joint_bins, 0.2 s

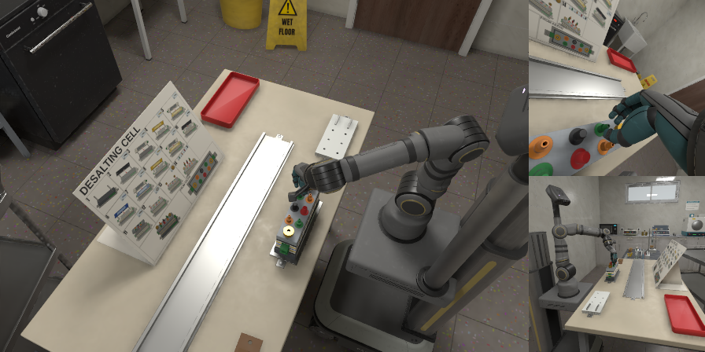R joints 1 -12 41 110 -30 80 95, 353 145 135, 0 0 -100, 64 -77 0, 17, tips 12 25 104, 20 54 105, 5 54 105. Torso joints 387. Base. Camera 189 754 1033, 24 -54 -80, -92 -40 0

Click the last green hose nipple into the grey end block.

125 123 130 131 132 131 131 57 128 128 128 128 128 128 128 128 128 128 128 128 128
